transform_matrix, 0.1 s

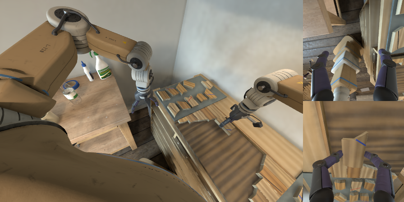R 502 -231 81, 1 0 -100, -78 63 0, 51, tips 0 -34 146, 0 33 146. L 372 212 129, 0 0 -100, 71 -71 0, 126, tips 0 75 146, 0 -74 147. Base. Camera 87 33 604, 56 27 -78, 43 -90 0
right matrix: -0.627 -0.779 0.005 0.502 -0.779 0.627 0.002 -0.231 -0.005 -0.003 -1.000 0.081; gripper: 0.051; thumb: 0.000 -0.034 0.146; index: 0.000 0.033 0.146
left matrix: 0.709 0.706 0.001 0.372 0.706 -0.709 0.001 0.212 0.001 0.000 -1.000 0.129; gripper: 0.126; thumb: 0.000 0.075 0.146; index: 0.000 -0.074 0.147
base: 0.000 0.000 0.000

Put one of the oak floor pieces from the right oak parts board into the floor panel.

right matrix: -0.627 -0.779 0.005 0.501 -0.779 0.627 0.003 -0.234 -0.006 -0.001 -1.000 0.080; gripper: 0.036; thumb: 0.000 -0.015 0.141; index: 0.000 0.007 0.138
left matrix: 0.709 0.706 0.000 0.372 0.706 -0.709 0.002 0.212 0.002 -0.001 -1.000 0.129
